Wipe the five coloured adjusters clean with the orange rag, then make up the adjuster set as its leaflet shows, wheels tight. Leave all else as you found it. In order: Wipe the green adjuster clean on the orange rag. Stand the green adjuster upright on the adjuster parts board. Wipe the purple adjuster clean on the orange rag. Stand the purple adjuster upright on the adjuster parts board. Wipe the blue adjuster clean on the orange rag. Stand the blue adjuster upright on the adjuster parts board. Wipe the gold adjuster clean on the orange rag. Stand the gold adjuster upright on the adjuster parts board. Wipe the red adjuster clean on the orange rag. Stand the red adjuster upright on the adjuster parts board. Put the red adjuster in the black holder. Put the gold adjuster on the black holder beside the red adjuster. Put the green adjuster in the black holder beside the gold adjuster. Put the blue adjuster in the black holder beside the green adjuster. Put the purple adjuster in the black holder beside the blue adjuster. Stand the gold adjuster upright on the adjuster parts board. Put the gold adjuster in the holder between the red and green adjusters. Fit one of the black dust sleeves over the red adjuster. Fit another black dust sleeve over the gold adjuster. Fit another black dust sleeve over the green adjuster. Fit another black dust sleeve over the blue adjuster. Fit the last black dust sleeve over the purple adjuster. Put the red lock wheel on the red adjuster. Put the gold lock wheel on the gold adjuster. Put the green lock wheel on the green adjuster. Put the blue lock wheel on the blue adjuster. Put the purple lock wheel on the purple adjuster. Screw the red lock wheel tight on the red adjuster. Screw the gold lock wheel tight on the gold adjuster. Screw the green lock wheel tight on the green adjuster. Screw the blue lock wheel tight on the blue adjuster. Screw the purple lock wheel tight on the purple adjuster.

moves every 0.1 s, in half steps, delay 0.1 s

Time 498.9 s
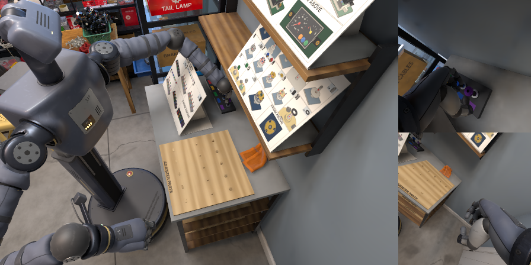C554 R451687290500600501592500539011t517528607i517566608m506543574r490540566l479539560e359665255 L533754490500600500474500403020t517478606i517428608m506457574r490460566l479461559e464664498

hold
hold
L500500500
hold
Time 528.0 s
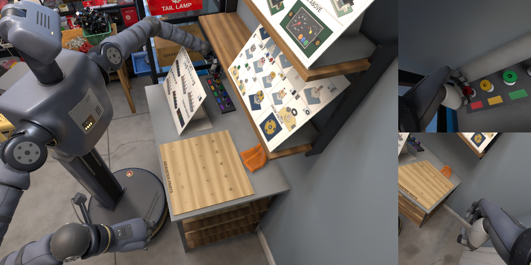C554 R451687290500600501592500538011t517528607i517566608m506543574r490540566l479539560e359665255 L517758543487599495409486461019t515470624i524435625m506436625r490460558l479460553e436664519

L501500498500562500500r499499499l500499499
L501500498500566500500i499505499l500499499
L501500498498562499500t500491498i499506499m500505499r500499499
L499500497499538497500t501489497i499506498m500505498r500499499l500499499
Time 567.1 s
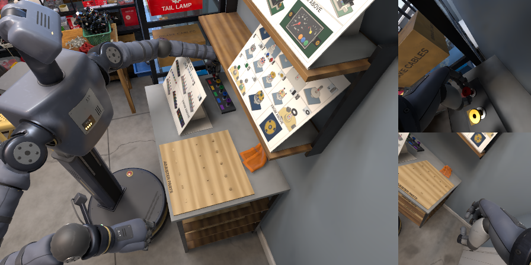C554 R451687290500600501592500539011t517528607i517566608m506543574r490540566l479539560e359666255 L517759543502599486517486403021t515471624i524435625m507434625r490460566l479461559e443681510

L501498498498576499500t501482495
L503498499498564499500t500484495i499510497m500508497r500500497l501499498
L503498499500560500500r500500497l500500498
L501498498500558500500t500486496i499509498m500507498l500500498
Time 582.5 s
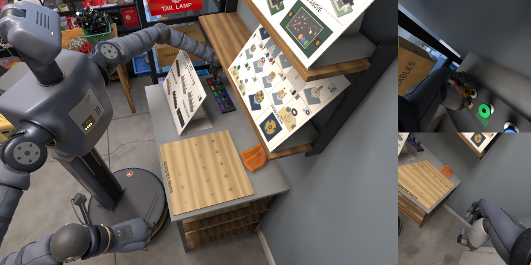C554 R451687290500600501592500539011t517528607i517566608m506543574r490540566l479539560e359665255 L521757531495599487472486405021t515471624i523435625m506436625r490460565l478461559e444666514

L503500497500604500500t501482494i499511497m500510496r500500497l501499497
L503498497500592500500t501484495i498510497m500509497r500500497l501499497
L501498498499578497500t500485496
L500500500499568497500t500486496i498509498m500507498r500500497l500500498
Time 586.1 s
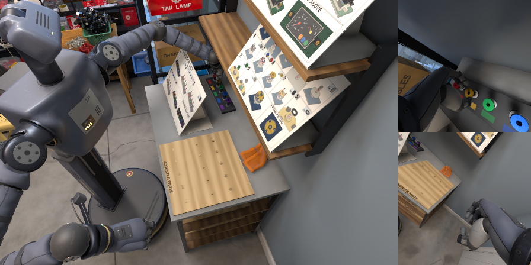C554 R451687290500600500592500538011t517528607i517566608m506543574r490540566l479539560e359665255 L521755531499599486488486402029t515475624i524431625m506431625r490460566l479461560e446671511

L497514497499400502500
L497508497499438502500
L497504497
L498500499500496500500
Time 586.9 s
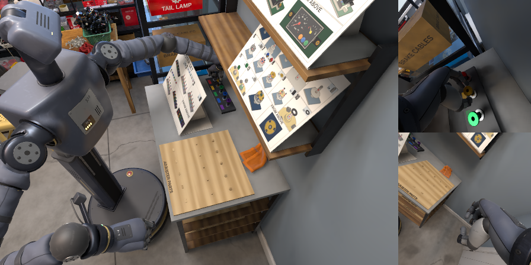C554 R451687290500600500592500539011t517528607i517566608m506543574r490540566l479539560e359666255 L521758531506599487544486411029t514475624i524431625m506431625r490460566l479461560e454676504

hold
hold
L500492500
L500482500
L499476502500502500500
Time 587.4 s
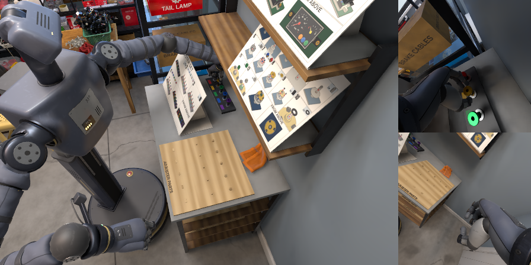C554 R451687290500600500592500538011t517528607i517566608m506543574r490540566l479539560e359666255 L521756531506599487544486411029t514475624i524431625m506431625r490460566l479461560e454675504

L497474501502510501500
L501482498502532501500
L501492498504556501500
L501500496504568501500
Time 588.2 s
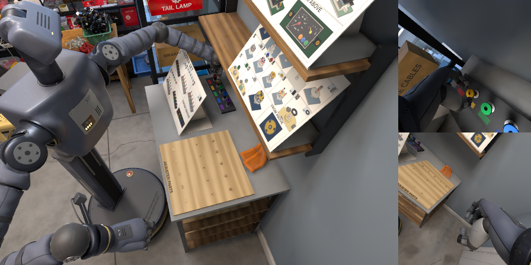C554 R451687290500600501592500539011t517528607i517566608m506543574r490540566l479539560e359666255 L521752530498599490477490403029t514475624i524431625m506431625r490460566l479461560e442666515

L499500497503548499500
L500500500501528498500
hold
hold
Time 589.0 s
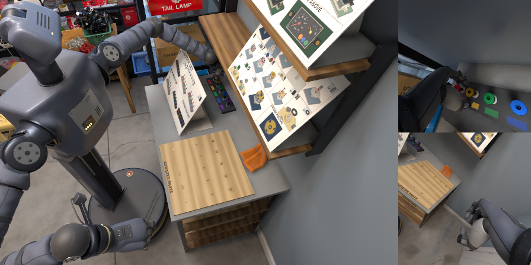C554 R451687290500600501592500539011t517528607i517566608m506543574r490540566l479539560e359666255 L521754529496600492450491414039t515480624i524426626m506426625r490460566l479461560e439664517

L500518500
L500516500
hold
L500502500
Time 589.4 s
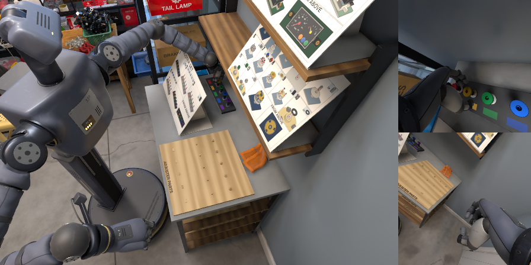C554 R451687290500600500592500538011t517528607i517566608m506543574r490540566l479539560e359666255 L521757529496600492450491414043t515482624i524424626m506424625r490460566l479461560e440666516

hold
hold
Lt500494500i500506500m500505500
hold
Li500506500m500505500
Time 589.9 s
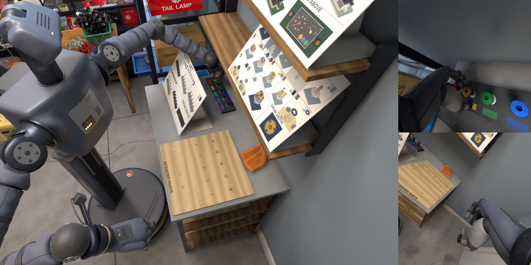C554 R451687290500600500592500538011t517528607i517566608m506543574r490540566l479539560e359666255 L521757529496600492450491414035t515478624i524429626m506427625r490460566l479461560e440666516

Lt500496500i500506500m500505500
Lt500496500i500506500m500505500
Li500506500m500505500
Lt500496500i500506500m500505500
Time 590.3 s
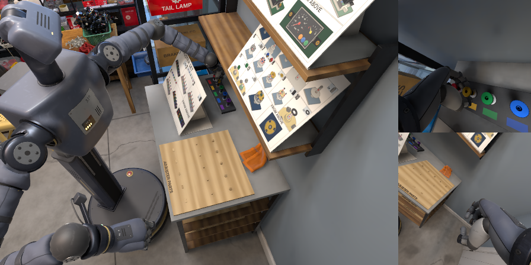C554 R451687290500600500592500538011t517528607i517566608m506543574r490540566l479539560e359666255 L521757529496600492450491414024t515474624i524435626m506433625r490460566l479461560e440666516

Lt500496500i500504500m500505500
Lt500501500i499501499m500505500
Lt500498500i499503499m500501500
Lt500493498i499505499m500501499r500500499l500500499
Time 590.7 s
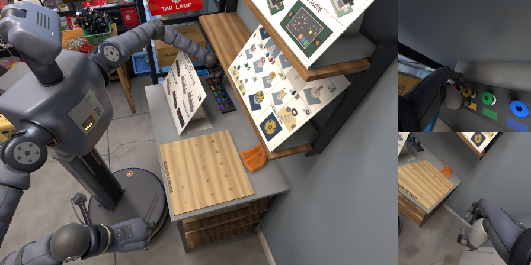C554 R451687290500600500592500539011t517528607i517566608m506543574r490540566l479539560e359666255 L521757530496600492450491414023t515475625i524437625m506438626r490460566l479461560e440666516

Lt501490498r500500497l500500497
Lt500492498
Lt501494499m500502499
Lt500498500i500502500m500501500r500500501l500500501
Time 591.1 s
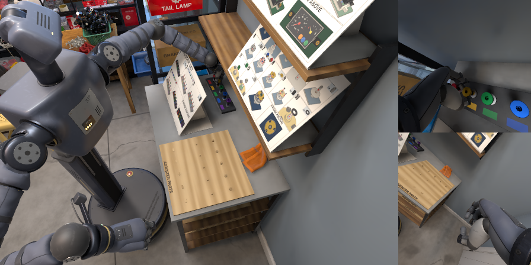C554 R451687290500600500592500538011t517528607i517566608m506543574r490540566l479539560e359666255 L521757530496600492450491414021t515473624i524437626m506436625r490460563l479461557e440666516

Lt500501500i500500499m499500500r500500502
Lt500502500i500498500m500498500
Lt500503500i500497500m500497500l500500501
Lt500504500i500496500m501495500
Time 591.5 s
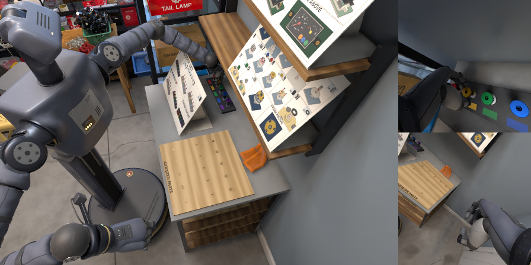C554 R451687290500600501592500539011t517528607i517566608m506543574r490540566l479539560e359666255 L521757529496600492450491414025t515475625i524435626m506434625r490460565l479461558e440666516

Lt500502500i500494500m500496500
Lt501500500
Li499498500
Lt500499500i499500499r500500501
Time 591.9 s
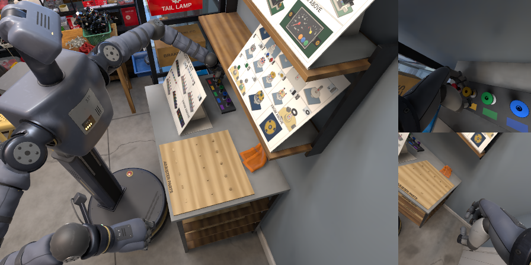C554 R451687290500600500592500538011t517528607i517566608m506543574r490540566l479539560e359666255 L521757529496600492450491414031t515476625i523431625m506431625r490460566l478461559e440666516

Lt500499500
Ll500500501
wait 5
L501500503495464502500
L500500504490428505500e535522475
L500496500490412503500
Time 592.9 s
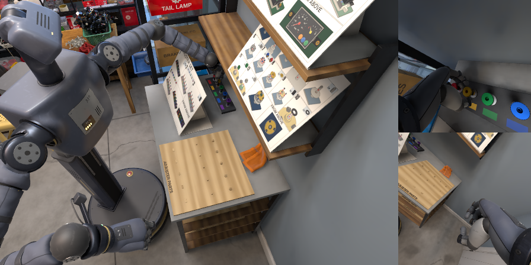C554 R451687290500600500592500539011t517528607i517566608m506543574r490540566l479539560e359666255 L521757530497599489466489407030t515476625i523430625m506431625r490460566l478461560e444669514

L498490499497410501500
L496498499499410502500
L496506499500418500500
L497508497502448501500
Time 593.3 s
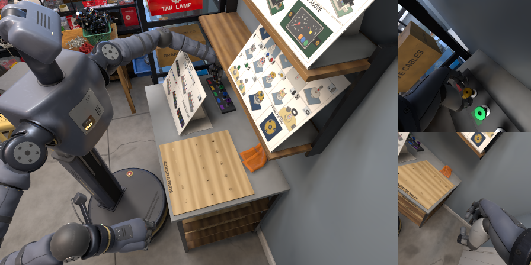C554 R451687290500600500592500538011t517528607i517566608m506543574r490540566l479539560e359665255 L521757530504599486530485406030t515476625i523430625m506431625r490460566l478461560e453675506

hold
L499500502
L499498502500500500500
hold
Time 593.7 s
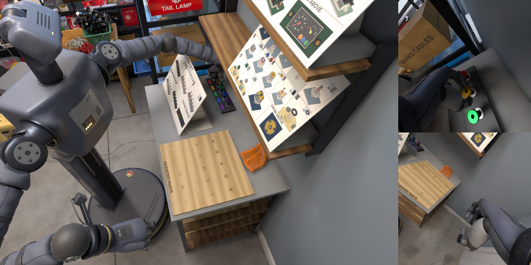C554 R451687290500600500592500539011t517528607i517566608m506543574r490540566l479539560e359665255 L521757530506599488544486411030t515476625i523430625m506431625r490460566l478461560e454676504

Lt500495500i500503500m500504500
L500500500500504500500i500504500m500505500
L500500500500514500500t500495500i500504500m500505500
L501500503500550500500t500499500i500499500m500501500
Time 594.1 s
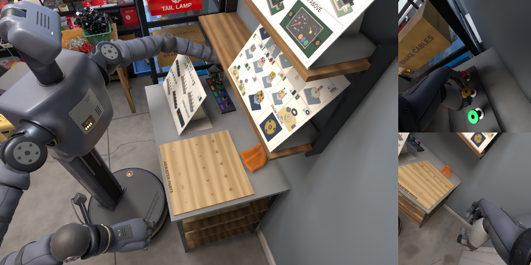C554 R451687290500600501592500538011t517528607i517566608m506543574r490540566l479539560e359665255 L521757530506599488542486410023t515472625i523433625m506434625r490460566l478461560e454675505

L502500501500588500500t500491497i500503499m500503498r500500499l501500499
L502500501500608500500t501484495i499506498m500506497r500500497l501500497
L503500499498610499500t501482494i499508498m500508497
L503498499498610499500i499508498m500509497r500500497l501500497
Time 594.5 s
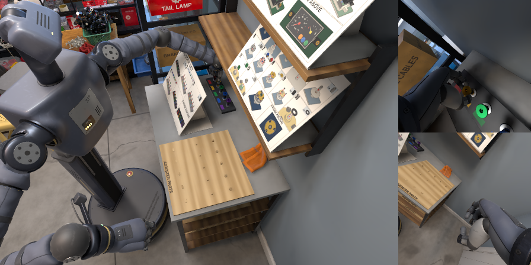C554 R451687290500600501592500539011t517528607i517566608m506543574r490540566l479539560e359665255 L521758530497599487481486403019t516469624i524434625m506435625r490460564l479461558e444669514

L503498497500608500500t501484495i499509498r500500497l501500497
L503498497501598498500r500500497
L501498496498586499500t501485495i499508498r500500497l500500498
L501498498498574499500t501486495m499508497r500500497l500500498
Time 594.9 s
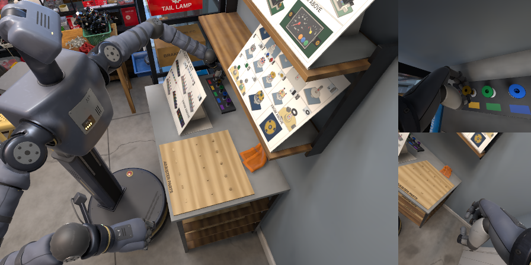C554 R451687290500600501592500539011t517528607i517566608m506543574r490540566l479539560e359665255 L521758529488599492420486442019t516469624i524434625m506435625r490460561l479461555e438664518

L500498500499566497500t501487496i499507498m500507497l500500498
L500498500501560498500t500488497i499506499m500506498r500499498l500499498
L501498498500558500500t500489497
L500500496500560500500t500493498i499504499m500504499r500499498
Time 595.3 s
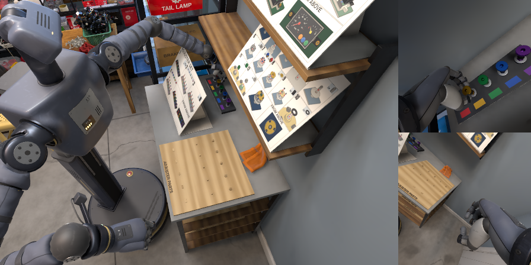C554 R451687290500600501592500538011t517528607i517566608m506543574r490540566l479539560e359665255 L521757529486599498402486485019t515469624i524434625m506436625r491460558l479460552e437664518

L499500497500566500500t500494499i499503499m500503499r499499499l500499499
L499500497500572500500r499499499
L499500497500584500500t500494499r499499499l500499499
L499500497500588500500t501493498r500498499
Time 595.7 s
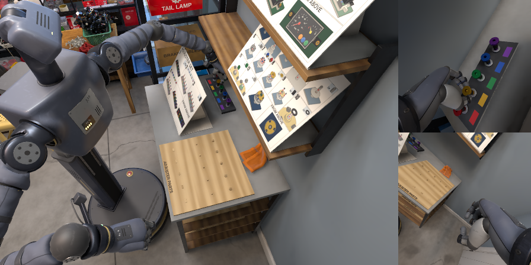C554 R451687290500600501592500538011t517528607i517566608m506543574r490540566l479539560e359665255 L521757529487599505407486534020t515470624i524434625m506435625r490459557l478459551e440671515

L499500497500560500500t501492498l500499500
hold
Lt500494498
L497500501500500500500t500496498i499502499m500502499
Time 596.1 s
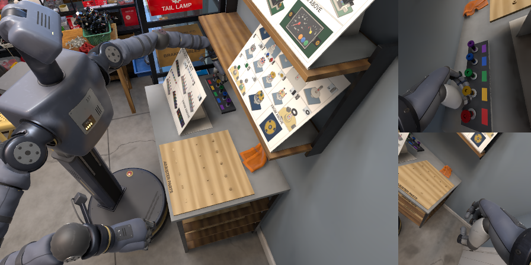C554 R451687290500600500592500538011t517528607i517566608m506543574r490540566l479539560e359665255 L521757529489599509424486564020t516470624i524434625m506435625r490457556l478458551e445676511

Lr500500501
Lt500494498i499503499m500503499
Lt500494499
L500500500500494500500t500498500i500501500m500501500r500500499
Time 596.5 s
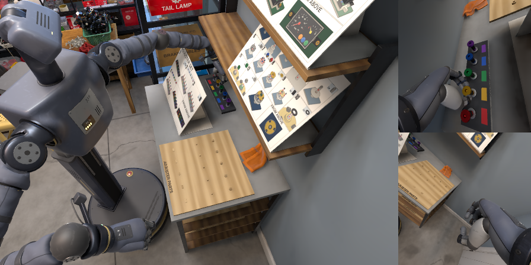C554 R451687290500600500592500538011t517528607i517566608m506543574r490540566l479539560e359665255 L521757529490599509424486564020t516470624i523434625m506435625r490457557l478458551e445676510

L500500500500484500500t500501500i500499500m500499500
L501494503500456500500t500502500i500498500m500497500
L501490503500428500500t500502500i500497500
L499488502500422500500i500498500
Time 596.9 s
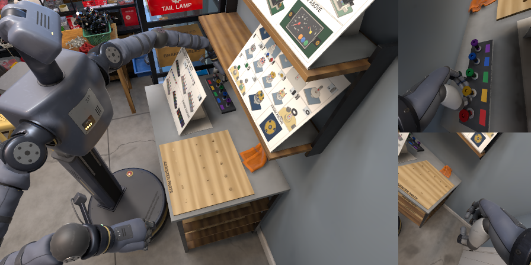C554 R451687290500600501592500539011t517528607i517566608m506543574r490540566l479539560e359665255 L521757529487599506412486545024t515472624i523432625m506433625r490457556l478458551e440671515

L498488499500430500500t500502500i500499500m500499500r500501502l500501501
L500490500500434500500t500503500i500501500m500499500r500503503l501502505
L502496501498436499500m500499500r500502506l500501503
L502500501498438499500i500500501r500501504l501501505
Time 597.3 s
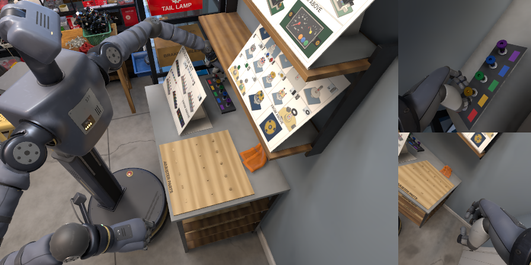C554 R451687290500600501592500539011t517528607i517566608m506543574r490540566l479539560e359665255 L521755529486599500401486495028t515474624i523431625m506432625r490459559l478460554e436663518

L500500500500438500500l500501504
L499500502500436500500r500500502
L500500504500428500500r500500502l500501502
L499500502500420500500r500500502
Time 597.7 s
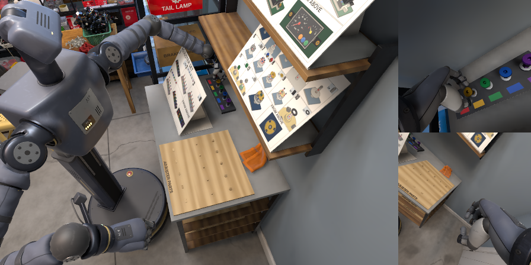C554 R451687290500600500592500539011t517528607i517566608m506543574r490540566l479539560e359665255 L521755529488599493413486452029t515475624i523431626m506431625r490460563l478461558e437663518

L499500502500410500500r500500502l501500501
L499500502502398501500r500500502
L499504502502392501500r500500502
L497508501500390500500e551542461
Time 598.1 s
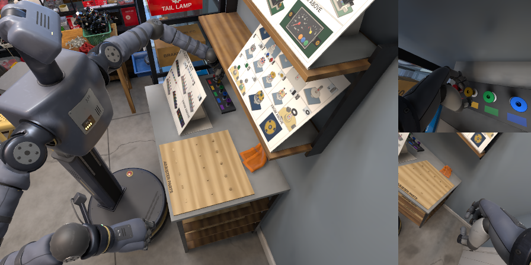C554 R451687290500600500592500538011t517528607i517566608m506543574r490540566l479539560e359665255 L521755530495599487464486408029t515475624i523431626m506431625r490460565l479461559e442670514

L496512499500390500500
L497512497499392502500
L497510497499426502500
L497506497499468502500
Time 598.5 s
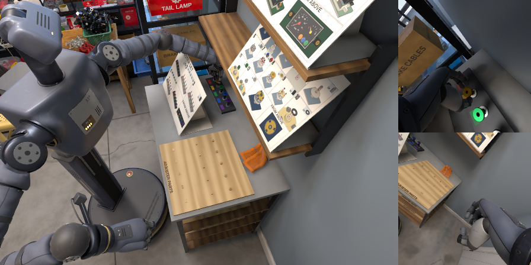C554 R451687290500600500592500538011t517528607i517566608m506543574r490540566l479539560e359666255 L521757530506599487538486409029t515475624i523431626m506431625r490460566l479461559e453678504

hold
hold
hold
hold
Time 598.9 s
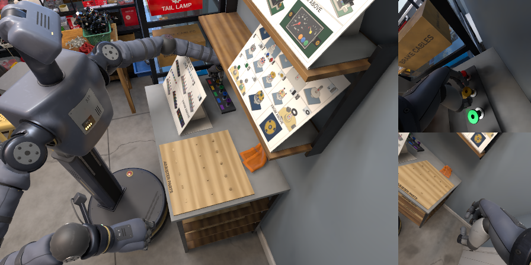C554 R451687290500600500592500539011t517528607i517566608m506543574r490540566l479539560e359666255 L521758530506599487544486411029t515475624i523431626m506431625r490460566l479461559e454678504

hold
hold
L500498500500504500500t500497500i500505499m500503500
L500498500500514500500m500504500
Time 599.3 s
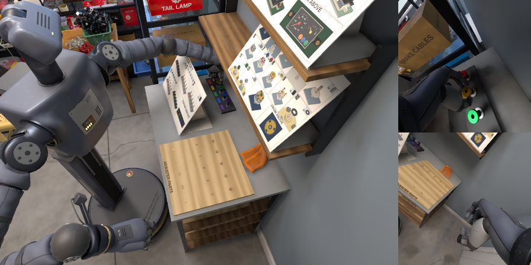C554 R451687290500600501592500538011t517528607i517566608m506543574r490540566l479539560e359666255 L521758530506599487544486411029t515475624i523431626m506431625r490460566l479461559e453678504

L502500501500550500500t500497501i500504500
L504502501500588500500t500501500i500499500m500499500
L501500503500606500500t501488497i499505499m500505499r500500499l500500499
L502498501498610499500t502476491i499511496m499511495r500500497l500500497
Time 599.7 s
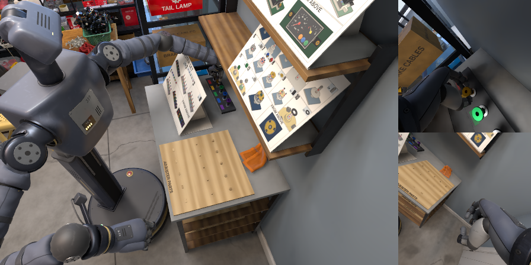C554 R451687290500600501592500539011t517528607i517566608m506543574r490540566l479539560e359666255 L521758530500599486501486401024t515473624i523435625m506434625r490460566l479461559e445673511

L503498499498610499500t502472489i498515495m499514494
L503498497499608497500t501476492i498513496m500513495r500500497
L501498496501596498500t500480493i498509497r500500497l501499498
L501498496500584500500t500482494i499507498l501499498
